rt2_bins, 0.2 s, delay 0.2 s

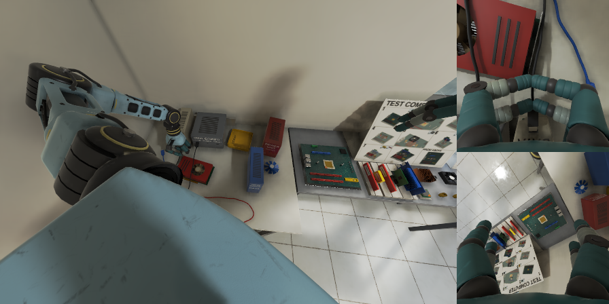R 554 -173 426, 0 0 -100, 0 100 0, 112, tips 19 -66 131, 19 66 131, -19 66 131, -19 -66 131. L 252 484 36, -20 -14 -97, -57 82 0, 0, tips 19 4 109, 19 -6 110, -19 -6 108, -19 6 108. Base. Head 40 58. Camera 106 46 689, 40 34 -85, 64 -77 0

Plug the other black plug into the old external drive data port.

0 128 128 128 128 128 128 0 128 128 128 128 128 128 128 128 128 128 128 128 129 129 129 128 128 128 255 128 128 128 128 128 128 128 128 128 128 128 128 128 128 128 128 128
